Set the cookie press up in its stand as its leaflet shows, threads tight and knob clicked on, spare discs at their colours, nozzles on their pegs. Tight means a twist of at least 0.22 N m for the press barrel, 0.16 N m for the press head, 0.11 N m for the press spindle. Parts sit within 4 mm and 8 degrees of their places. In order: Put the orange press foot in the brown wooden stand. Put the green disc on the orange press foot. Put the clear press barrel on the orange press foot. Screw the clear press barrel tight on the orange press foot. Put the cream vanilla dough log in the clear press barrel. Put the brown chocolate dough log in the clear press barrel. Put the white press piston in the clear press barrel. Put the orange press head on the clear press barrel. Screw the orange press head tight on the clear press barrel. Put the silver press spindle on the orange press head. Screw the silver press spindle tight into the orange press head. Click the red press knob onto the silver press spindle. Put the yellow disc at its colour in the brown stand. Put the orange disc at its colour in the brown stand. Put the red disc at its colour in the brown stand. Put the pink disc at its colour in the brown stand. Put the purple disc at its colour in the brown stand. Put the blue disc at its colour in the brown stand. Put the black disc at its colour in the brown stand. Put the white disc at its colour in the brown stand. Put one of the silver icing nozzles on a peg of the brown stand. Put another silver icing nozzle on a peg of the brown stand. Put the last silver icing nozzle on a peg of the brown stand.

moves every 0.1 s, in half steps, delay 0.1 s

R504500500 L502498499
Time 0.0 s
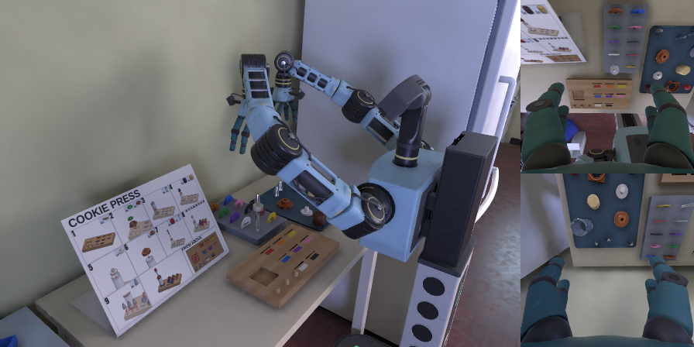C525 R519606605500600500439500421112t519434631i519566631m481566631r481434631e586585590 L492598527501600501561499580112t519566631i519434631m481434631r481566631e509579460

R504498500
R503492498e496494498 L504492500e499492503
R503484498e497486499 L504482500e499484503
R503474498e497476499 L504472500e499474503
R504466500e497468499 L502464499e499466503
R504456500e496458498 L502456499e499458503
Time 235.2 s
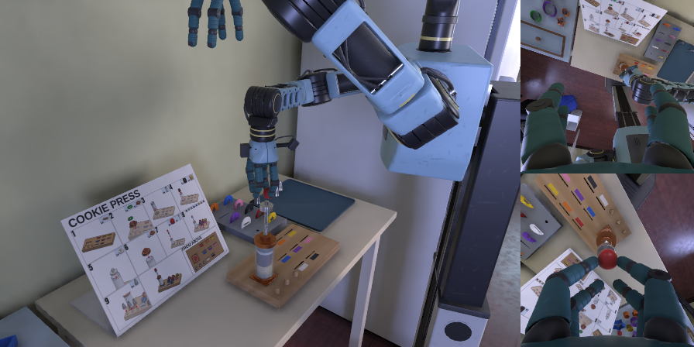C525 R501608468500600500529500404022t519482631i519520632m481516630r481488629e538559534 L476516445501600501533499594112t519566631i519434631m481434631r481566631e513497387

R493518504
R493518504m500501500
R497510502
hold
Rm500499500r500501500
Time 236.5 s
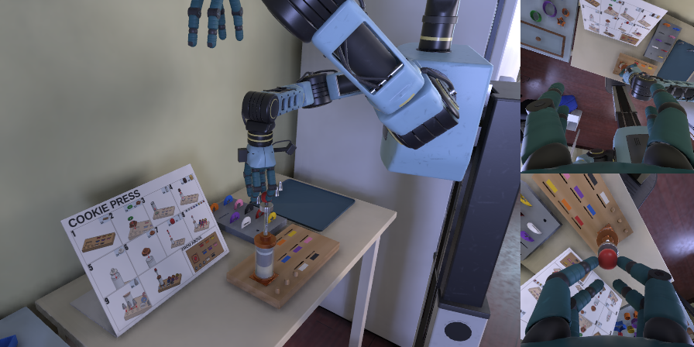C525 R499611469500600500529500404023t519482631i519520631m481516630r481487630e538560534 L476516445501600501533499594112t519566631i519434631m481434631r481566631e513497387

hold
Rt500504499i500493498m500498500r500501499
Rt500506499i500491498m500495499r500504499
Rt500507498i500489497m500494498r500506498
R503500501
R503504501t500505498i500491497m500499499r500501499
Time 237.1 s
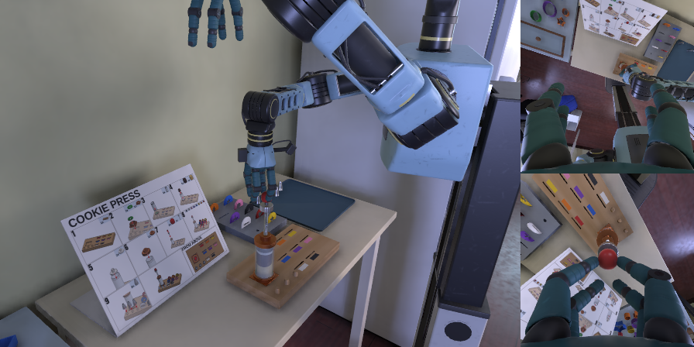C525 R499611469500600500529500404022t519482631i519520632m481514629r481488629e538560534 L476516445501600501533499594112t519566631i519434631m481434631r481566631e513497387

R503508501t500504499i500493498m500502501r500498501
R504514502t500503499i500495498m500504501r500496501
R504518502m500504502r500496502
R502518503t500503499
R501512502
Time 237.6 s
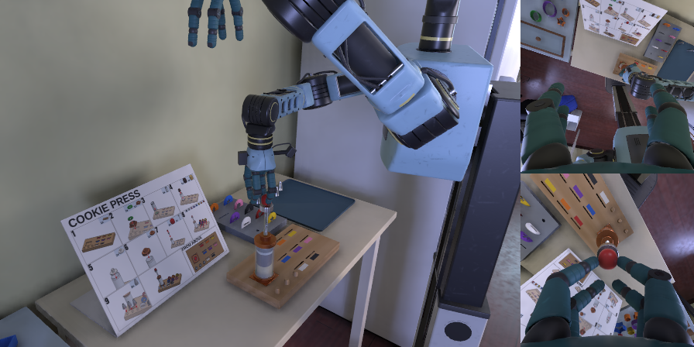C525 R499614469500600500529500404022t519482631i519520631m481515629r481488629e538561534 L476516445501600501533499594112t519566631i519434631m481434631r481566631e513497387

R503506501t500504499i500493499m500499500r500501500
R503502501i500492498m500498499r500502499
R503498501t500505499i500491498m500497499r500503499
R501496502
R503494501i500492498
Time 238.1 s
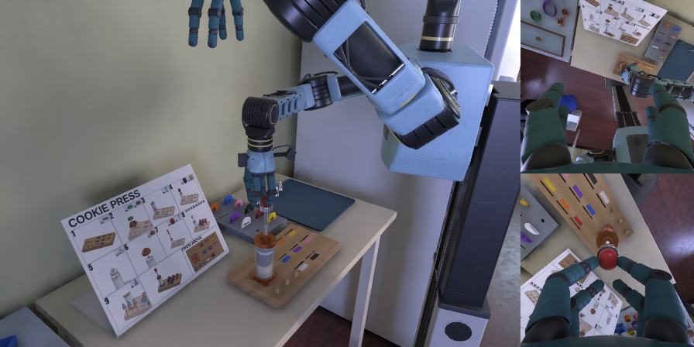C525 R499615469501600500529500404022t519482631i519520631m481515630r481488630e539562534 L476516445501600501533499594112t519566631i519434631m481434631r481566631e513497387

Rt500504499
R503496501i500493498m500501500r500499500
Rt500503499i500494499m500502501r500498501
Rt500502499i500495499m500503501r500497501
Ri500496499m500503501r500497501
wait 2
Rm500500499r500500499
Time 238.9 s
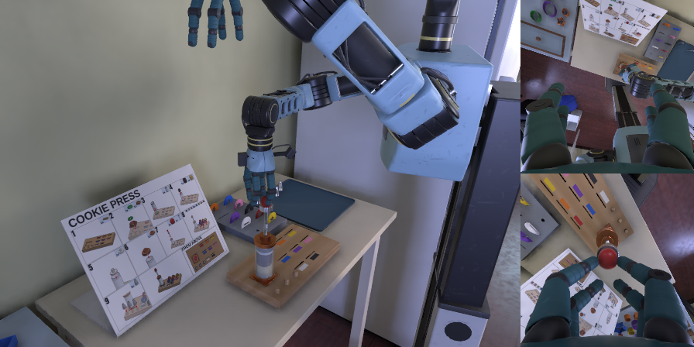C525 R499614469500600500529500404024t519481631i519521632m481517630r481486630e538562534 L476516445501600501533499594112t519566631i519434631m481434631r481566631e513497387

Rt500501500i500499500m500499500r500501500
Rt500499500i500501500m500501500r500499500
Rt500496500i500503500m500503500r500497500
Rt500494500i500505500m500506500r500494500
Rt500487500i500512500m500513501r500484501
Rt500490500i500510500m500512501r500485501
Rm500510501r500488501
Ri500503499r500493500
hold
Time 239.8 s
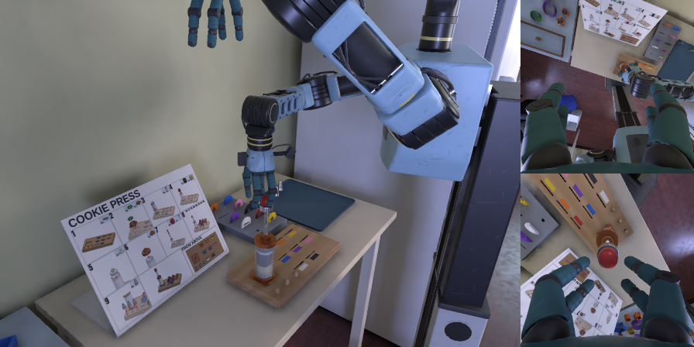C525 R499614468500600500529500404047t519469631i519532632m481529631r481471631e538562534 L476516445501600501533499594112t519566631i519434631m481434631r481566631e513497387

R503496501
R504478502
R504456507e495476508
R506444532
R509444560500498500500
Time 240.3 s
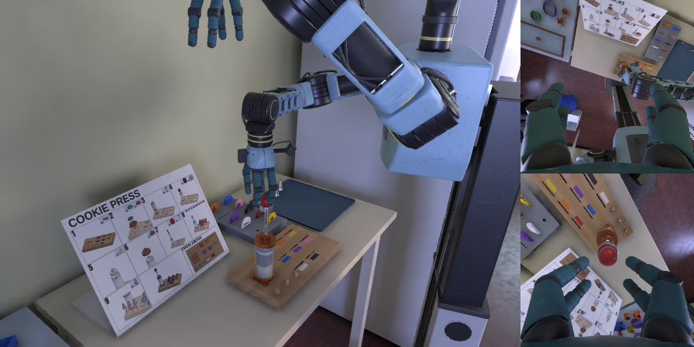C525 R499611469500600500529500404048t519468631i519533631m481532631r481468631e538560534 L476516445501600501533499594112t519566631i519434631m481434631r481566631e513497387

R510466591500488500500
R514492612502476499500
R518516619502464499500
R521532617502456499500
R522544611500454500500
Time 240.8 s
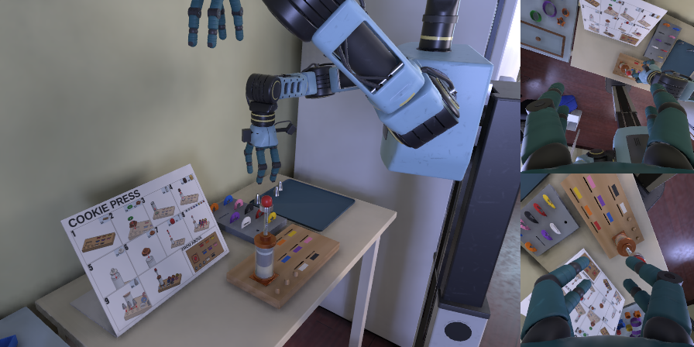C525 R501605487500600500540500408048t519468631i519533631m481532631r481468631e544557550 L476516445501600501533499594112t519566631i519434631m481434631r481566631e513497387

R520552608500454500500
R520560603502454499500
R520566603502454499500
R515576604502460499500
R513584603500468500500
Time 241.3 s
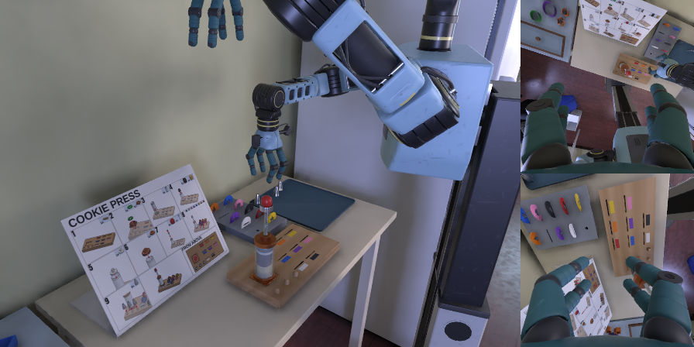C525 R505617511500600500570500428048t519468631i519533631m481532631r481468631e558560566 L476516445501600501533499594112t519566631i519434631m481434631r481566631e513497387

R514592598e550512530
R515596592501492502500
R514602583
R511602574
R510596557
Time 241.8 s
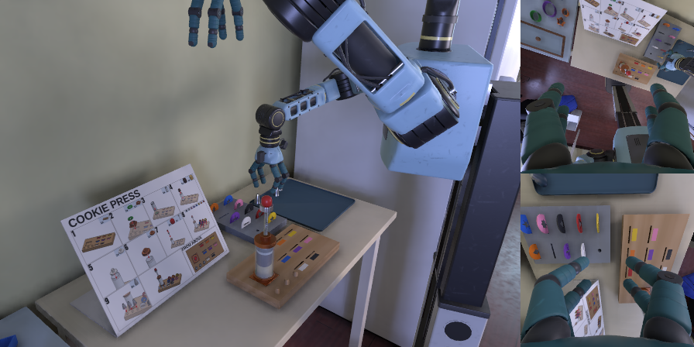C525 R507638533500600500579500439048t519468631i519533631m481532631r481468631e569563572 L476516445501600501533499594112t519566631i519434631m481434631r481566631e513497387

R510588543
R510574527
R506558517
R504534510
R503516505
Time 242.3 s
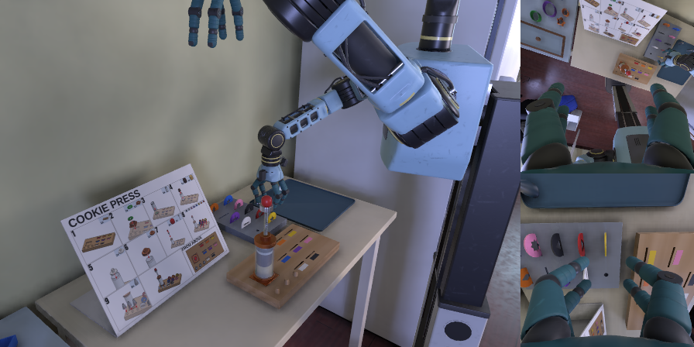C525 R509656542500600500579500439048t519468631i519533631m481532631r481468631e571569571 L476516445501600501533499594112t519566631i519434631m481434631r481566631e513497387

hold
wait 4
R501498497
hold
hold
hold
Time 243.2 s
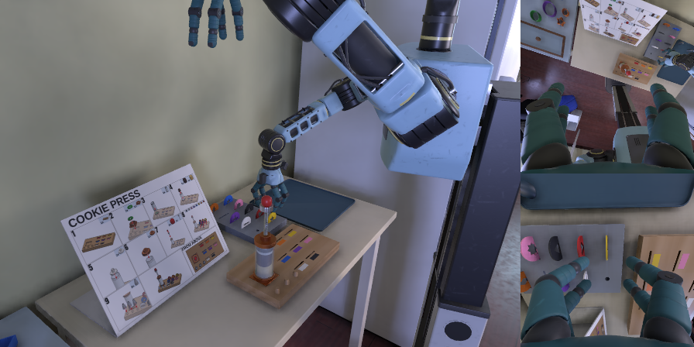C525 R509658543500600500579500439048t519468631i519533631m481532631r481468631e572570571 L476516445501600501533499594112t519566631i519434631m481434631r481566631e513497387

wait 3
Rt500512500i500488500m500488500r500512500
hold
Rt500512500i500488500m500487500r500512500
Ri500489500m500494500r500510500
Rt500505500i500495500m500494500r500505500
Rt500504500i500495500r500505500
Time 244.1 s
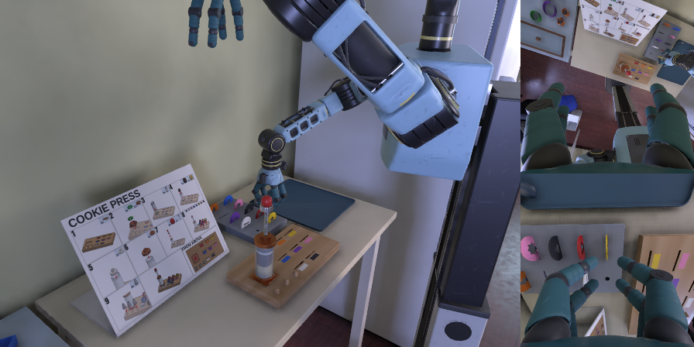C525 R509658543500600500579500439023t519481631i519520631m481519631r481480631e571570571 L476516445501600501533499594112t519566631i519434631m481434631r481566631e513497387

Rt500504499i500496499m500494498r500504499
Rt500501500i500499500m500499500r500501500
R503510498i500499500m500499500r500501500
R505528497
R505542497
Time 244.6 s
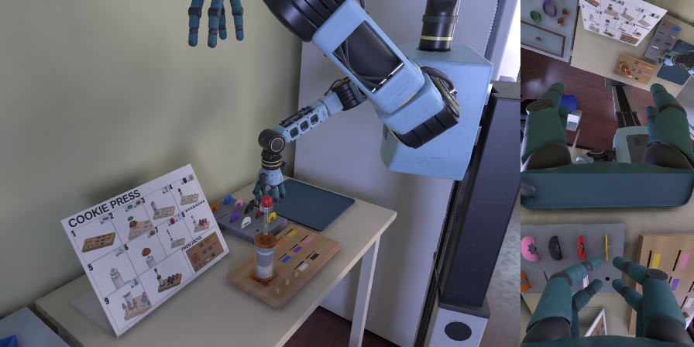C525 R509659543500600500579500439015t519485631i519515631m481515631r481485631e571570570 L476516445501600501533499594112t519566631i519434631m481434631r481566631e513497387

R504546500
R503544501
R503538501
R503528501
R502516499
